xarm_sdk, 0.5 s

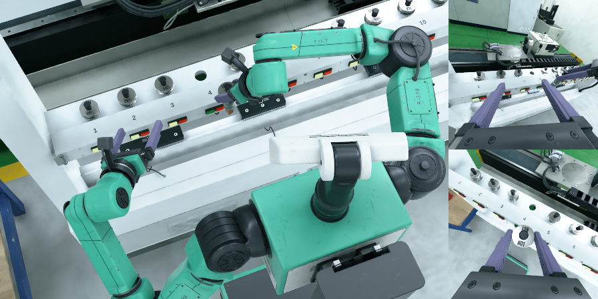R 441 58 1052, 48 23 -84, 43 -90 0, 47. L 389 280 1105, 78 -43 -46, -29 -89 34, 80. Camera -256 279 2338, 40 -11 -91, -34 -94 -3
right.set_servo_cartesian([441.2, 58.5, 1052.3, -179.9, -32.4, 25.4])
right.set_gripper_position(496)
left.set_servo_cartesian([389.3, 280.1, 1104.8, 143.2, -54.9, 13.6])
left.set_gripper_position(850)

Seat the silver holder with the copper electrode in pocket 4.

right.set_servo_cartesian([549.0, 81.5, 1082.7, -180.2, -33.2, 15.7])
right.set_gripper_position(389)
left.set_servo_cartesian([389.9, 280.4, 1104.7, 143.3, -54.9, 13.5])
